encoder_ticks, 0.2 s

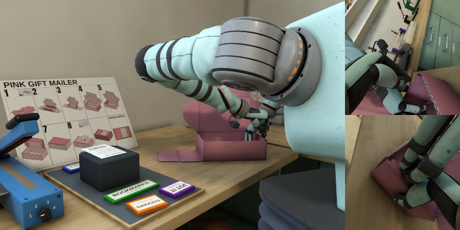R joints 121 41 -141 99 -23 13 113, 511 -119 829, 5 -22 -97, 23 95 -20, 6, tips 12 31 104, 18 49 105, 3 49 104. L joints 93 38 -94 96 -35 15 87, 468 -106 891, 23 -45 -86, 31 88 -37, 0, tips 10 -41 102, 17 -38 104, 3 -44 106. Torso joints 206. Base. Camera -319 511 1118, 92 -34 -17, -34 -94 1
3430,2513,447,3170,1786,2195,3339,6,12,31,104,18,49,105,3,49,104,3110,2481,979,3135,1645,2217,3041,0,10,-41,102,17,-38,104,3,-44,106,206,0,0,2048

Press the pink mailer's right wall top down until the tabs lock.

3426,2513,448,3168,1785,2195,3338,0,12,38,101,17,45,103,3,47,104,3077,2464,1031,3074,1616,2365,2940,0,14,-45,101,17,-36,103,4,-41,104,206,0,0,2048
